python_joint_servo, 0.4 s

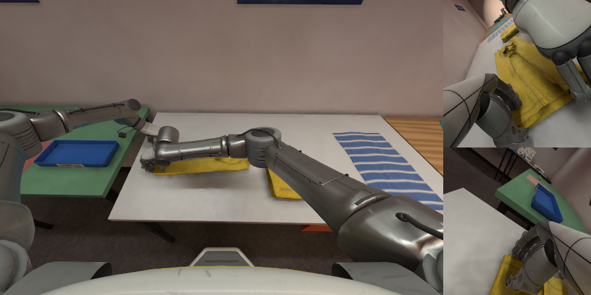R joints 70 -1 -83 75 63 -43 8, 513 311 843, 0 0 -100, 9 100 0, 41, tips 14 22 134, 25 80 135, 7 80 135, -12 80 131. L joints 64 60 -80 76 128 -54 -78, 650 318 844, 0 0 -100, -3 100 0, 41, tips 14 -22 134, 25 -80 135, 7 -80 135, -11 -80 132. Torso joints 767. Base. Head 0 50. Camera 134 4 1461, 64 0 -77, 0 -100 0
right.servo_j([1.220, -0.023, -1.447, 1.303, 1.092, -0.759, 0.141])
right.gripper.move(0.041)
right.move_thumb(0.014, 0.022, 0.134)
right.move_index(0.025, 0.080, 0.135)
right.move_middle(0.007, 0.080, 0.135)
right.move_ring(-0.012, 0.080, 0.131)
left.servo_j([1.112, 1.039, -1.400, 1.333, 2.228, -0.939, -1.363])
left.gripper.move(0.041)
left.move_thumb(0.014, -0.022, 0.134)
left.move_index(0.025, -0.080, 0.135)
left.move_middle(0.007, -0.080, 0.135)
left.move_ring(-0.011, -0.080, 0.132)
torso.move(0.767)
base.move(0.000, 0.000, 0.000)
head.move(0.001, 0.874)

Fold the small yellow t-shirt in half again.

right.servo_j([1.241, -0.024, -1.495, 1.288, 1.114, -0.710, 0.158])
right.move_index(0.025, 0.079, 0.135)
right.move_ring(-0.011, 0.080, 0.131)
left.servo_j([1.100, 1.026, -1.399, 1.315, 2.227, -0.937, -1.377])
